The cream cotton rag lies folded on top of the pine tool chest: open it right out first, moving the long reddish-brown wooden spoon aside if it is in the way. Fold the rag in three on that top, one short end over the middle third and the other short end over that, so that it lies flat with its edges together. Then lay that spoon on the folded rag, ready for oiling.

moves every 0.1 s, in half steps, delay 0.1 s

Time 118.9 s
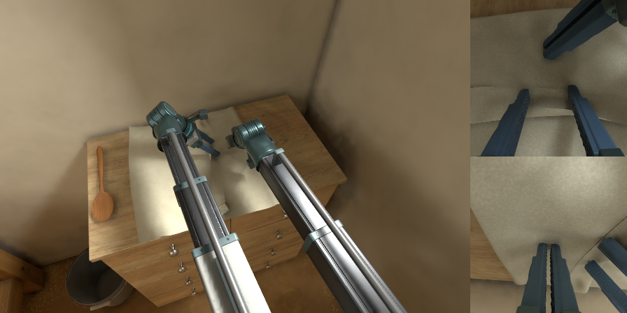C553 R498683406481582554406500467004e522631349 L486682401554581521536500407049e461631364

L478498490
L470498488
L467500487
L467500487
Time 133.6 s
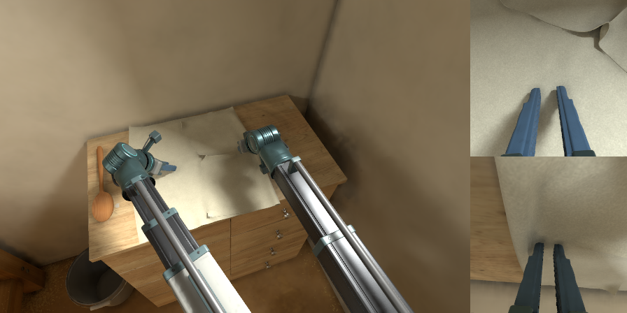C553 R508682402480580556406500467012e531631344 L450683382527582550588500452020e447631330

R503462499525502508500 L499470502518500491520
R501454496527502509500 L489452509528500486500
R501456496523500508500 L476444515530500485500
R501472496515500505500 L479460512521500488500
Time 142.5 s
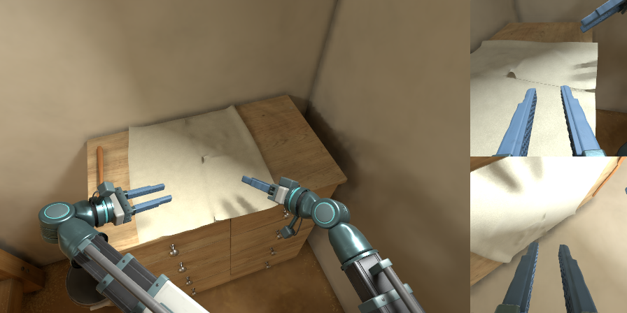C553 R509657352431540560435429473026e562631291 L457657343575540552557500418031e430631295

R475494487456492530500 L482496530
R465496486454494529503 L476496547500500500503
R450496485453494526500 L467498565
R438498483452496524504 L461498578502500501503
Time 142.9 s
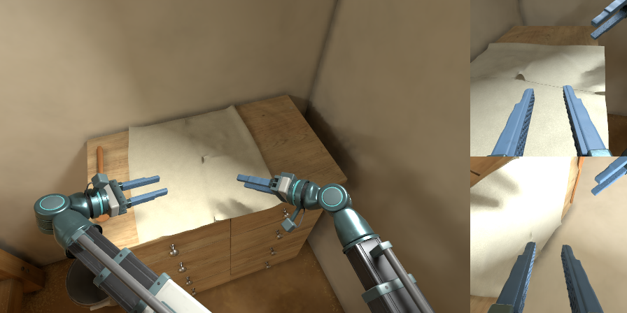C553 R504656350419539543455411496033e563631298 L453656349576539552557500418037e426631301

R428498482451498521500 L454496586
R426496481449498519504 L450496591500500500503
R426498481450498517500 L451496589
R429498480449498514504 L453496583500498500503
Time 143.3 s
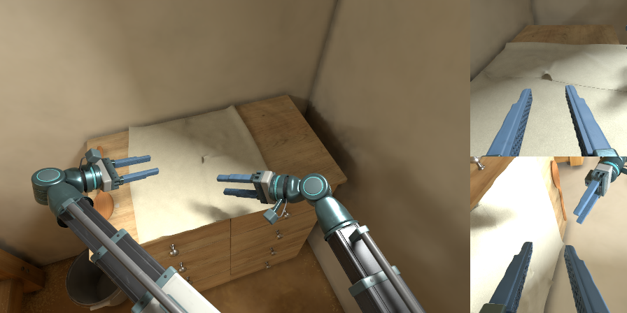C553 R489656346412539527469409528041e554631305 L444656367576539552556500417043e415631317

R430496476447498512500 L453496577
R432496477448498510503 L452496574
R432496477447498507500 L448496571
R429496474446498505500 L447494571
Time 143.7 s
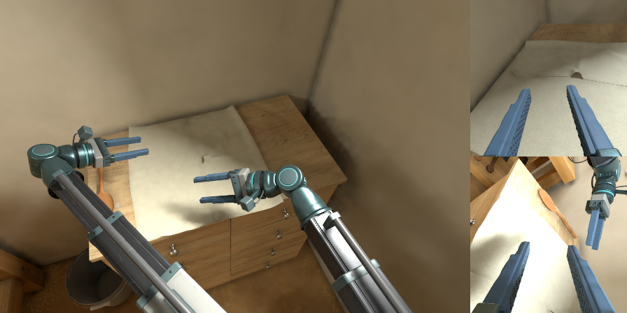C553 R474656342409539511475424561048e543631312 L433656384576539552557500418046e404631334

R427496473446500503500 L447494569
R427496471447500501500 L450494566502500501505
R430498470446498498500 L452496560502502501500
R428500469447498495500 L455498552499502502500
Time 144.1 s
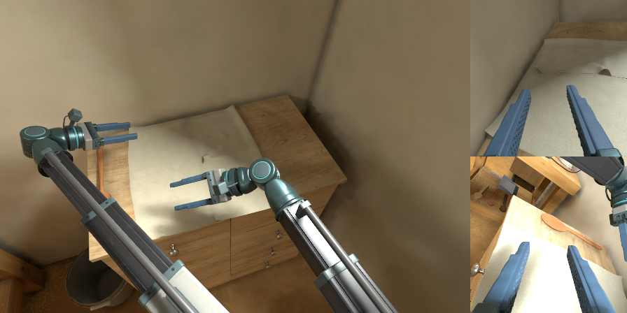C553 R459656337408539496476453585048e529631317 L422656399576539552557500418046e392631348

R426506469449500489500 L457504547497504503500
R429510466453498484500 L461508542496508507505
R439512469465496484500 L468512533495510509497
R453512476481494487500 L477510524497508508500
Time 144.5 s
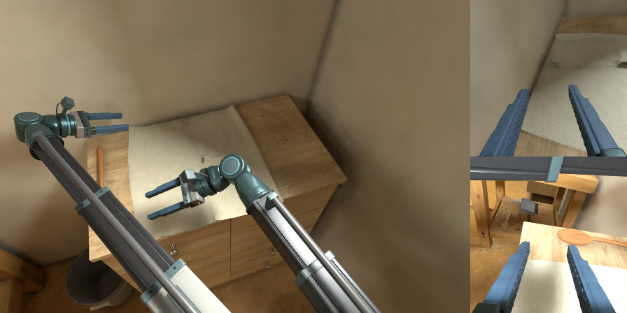C553 R443658330411542480473490596048e514631321 L413658410577541549553500415051e382631361

R474506485 L488504511
L497498501499502502507
hold
L503494499
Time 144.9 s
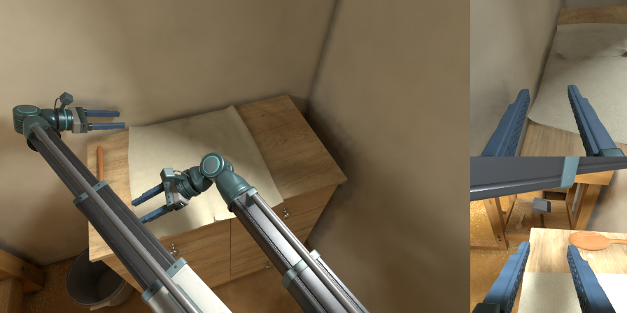C553 R436660327415545474471500596048e506631322 L409660414577545545550500413048e378631367

R503496499
hold
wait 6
R501500498 L503498499
R501514498e497518503 L503510499e498518499
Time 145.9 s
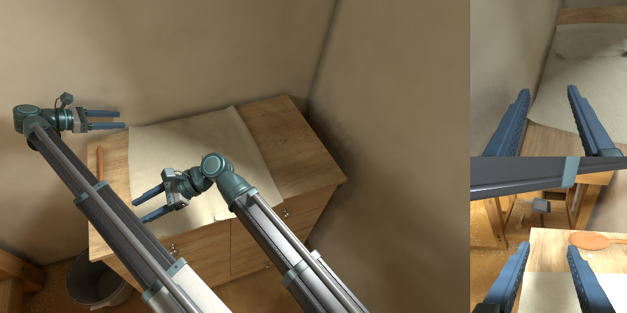C553 R436660327414545474471500596048e506631322 L409660414577545545550500413048e378631367

R501532498e497534503 L501528498e497534501
R501546498e495544503 L501544498e499544502
R501552498e495546503 L501550498e499546502
R501550498e495546503 L503548499e501546503
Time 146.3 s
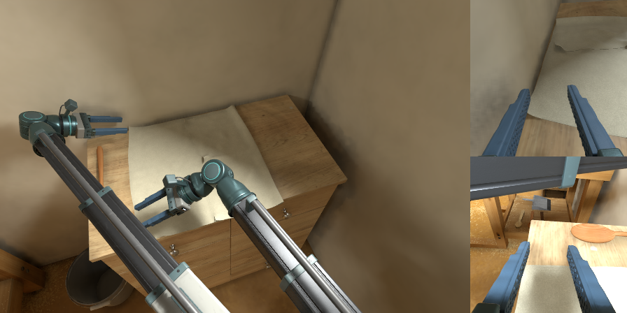C553 R436668327415545474471500596048e506637322 L409668414577545544550500413048e378637367

R503542499e497544503 L501540498e498544499
R503528499e501538504 L501526498e496538499
hold
hold
